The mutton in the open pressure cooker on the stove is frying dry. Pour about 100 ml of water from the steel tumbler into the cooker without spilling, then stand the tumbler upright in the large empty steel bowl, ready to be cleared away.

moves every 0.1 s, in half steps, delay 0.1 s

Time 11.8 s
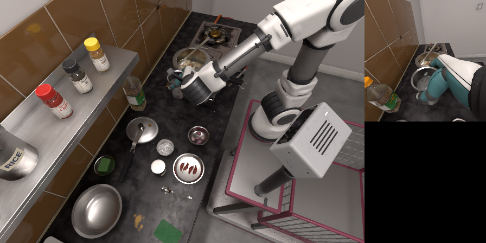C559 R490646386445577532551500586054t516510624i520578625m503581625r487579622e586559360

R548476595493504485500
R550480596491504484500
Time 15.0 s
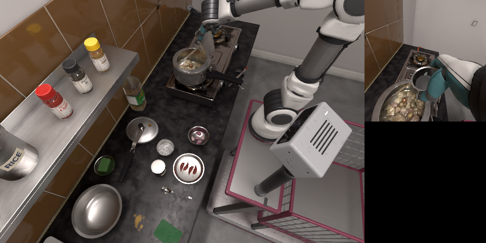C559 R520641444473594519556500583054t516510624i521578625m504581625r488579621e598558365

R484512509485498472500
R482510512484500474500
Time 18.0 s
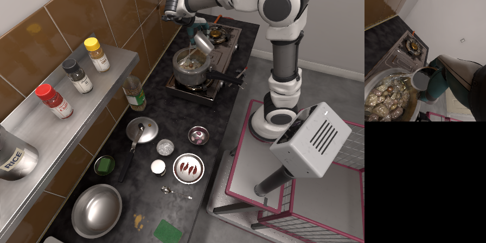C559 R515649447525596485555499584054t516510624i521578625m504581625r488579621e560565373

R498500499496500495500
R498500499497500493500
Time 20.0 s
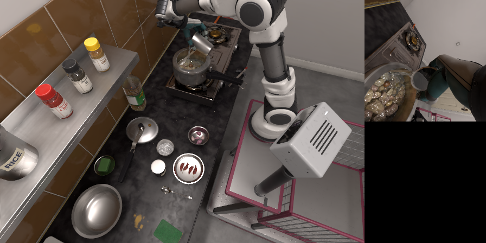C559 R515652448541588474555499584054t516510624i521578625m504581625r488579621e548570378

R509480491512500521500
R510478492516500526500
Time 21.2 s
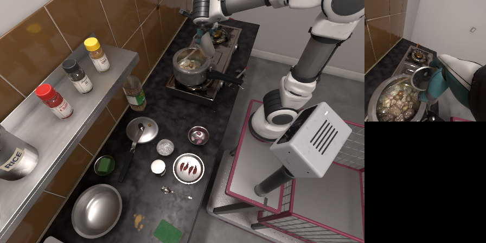C559 R518641440482598513553499585054t516510624i521578625m504581625r488579621e594558365

R481486433519490533500
R469490422517488531500
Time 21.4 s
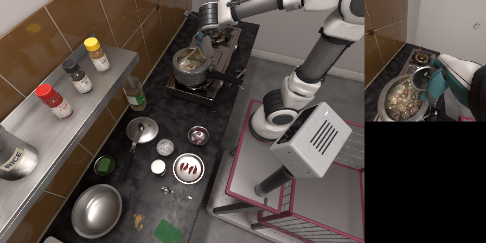C559 R517640435471594519551498586054t516510624i521578625m504581625r488579621e602559364

R458496410514486529500
R448502403512484525500
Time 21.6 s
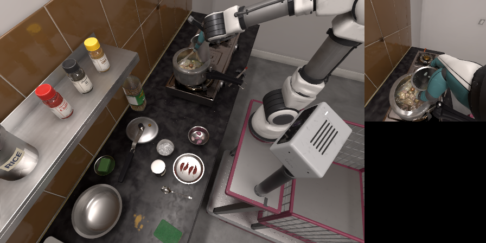C559 R513639427460588524548498588054t516510624i521578625m504581625r488579621e608559363

R444506402508482520500
R439508402507482517500
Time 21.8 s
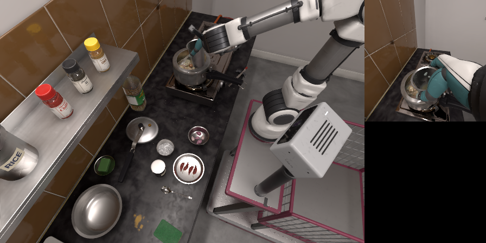C559 R508639418450583525543498590054t516510624i521578625m504581625r488579621e609559363

R440510404504482515500
R442514406504482512500
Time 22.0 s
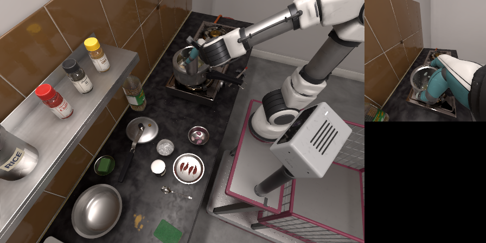C559 R501640408443579524537498593054t516510624i521578625m504581625r488579621e607559362

R441518403503482510500
R442518406501484508500
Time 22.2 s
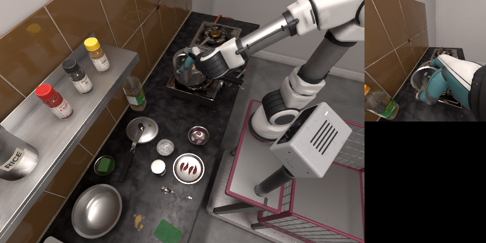C559 R494642398438576521531498595054t516510624i521578625m504581625r488579621e602559362

R442518406501484506500
R440520407500484503500
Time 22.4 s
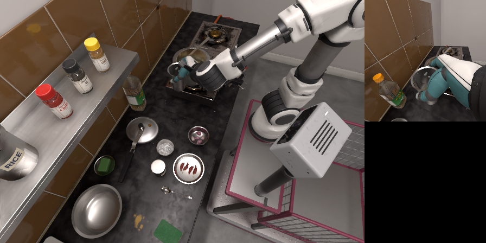C559 R487644388435574519525498597054t516510624i521578625m504581625r488579621e596558361

R442522408500482503500
R442522408499482502500
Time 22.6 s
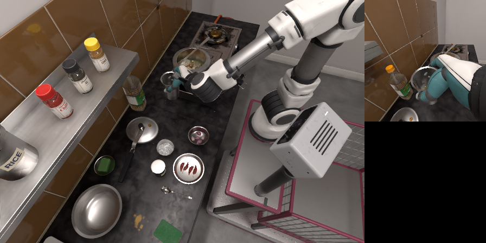C559 R481646378433573515520498598054t516510624i521578625m504581625r488579621e589558360

R444524409499484502500
R440524407500484500500
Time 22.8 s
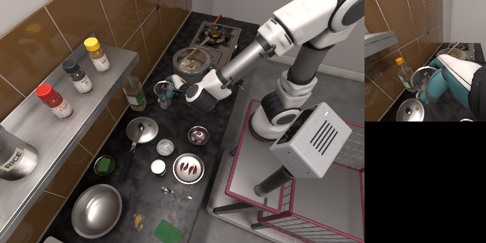C559 R474649369432573511514498599054t516510624i521578625m504581625r488579621e582559358

R441524410500484500500
R439524409499482502500e434518466
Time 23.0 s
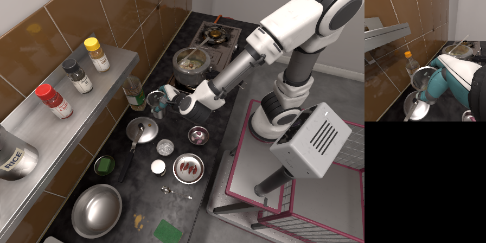C559 R468652359432573507508498600054t516510624i521578625m504581625r488579621e573561356

R440524407499482502500
R442522406500482500500
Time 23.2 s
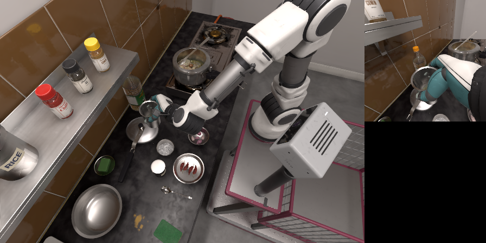C559 R461655349431572503502498600054t516510624i521578625m504581625r488579621e566562353

R441522410500484500500
R439524409499482502500
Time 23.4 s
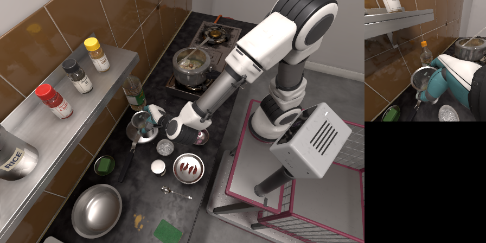C559 R455658339431573499496498600054t516510624i521578625m504581625r488579621e559565349

R442524408499482502500
R440524407500482500500
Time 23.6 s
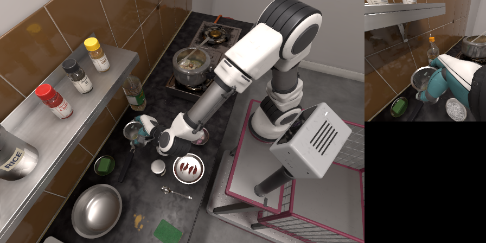C559 R448660330431572495490498600054t516510624i521578625m504581625r488579621e552568345

R441524410500484500500
R439524409499484502500
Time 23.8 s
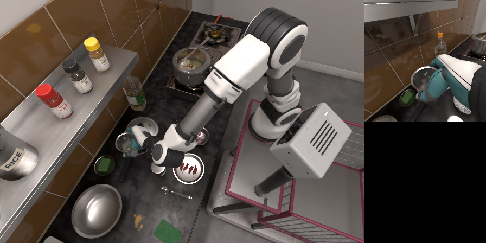C559 R441663320432573490484498599054t516510624i521578625m504581625r488579621e546572342

R440524407499482502500
R442524408499482502500
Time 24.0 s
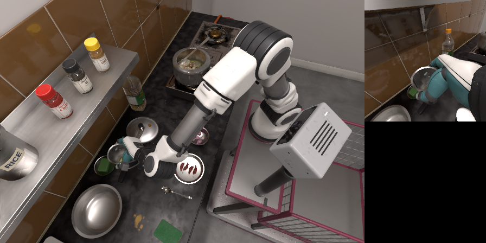C559 R435666310433573487479498598054t516510624i521578625m504581625r488579621e540577338

R443522411499484502500
R441522410499484502500
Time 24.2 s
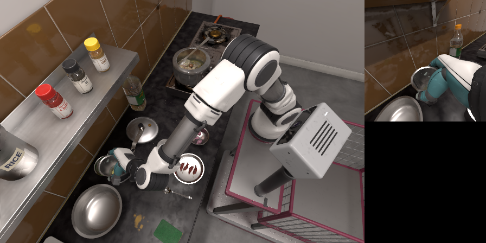C559 R428669301434573482472498596054t516510624i521578625m504581625r488579621e534582334

R443522414500484500500
R448520420500484500500
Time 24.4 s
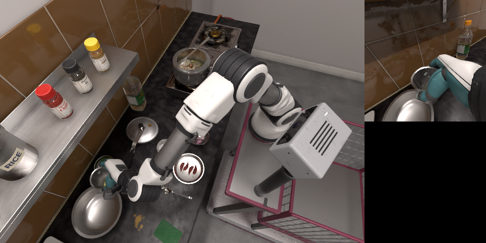C559 R422672291434572479467499595054t516510624i521578625m504581625r488579621e528588330

R457514436499486502500
R465510449499490502500
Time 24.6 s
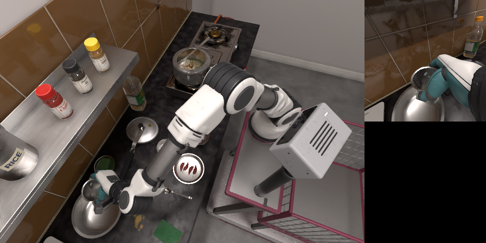C559 R416675282436573475462498593054t516510624i521578625m504581625r488579621e524594326

R482504473
R497498490
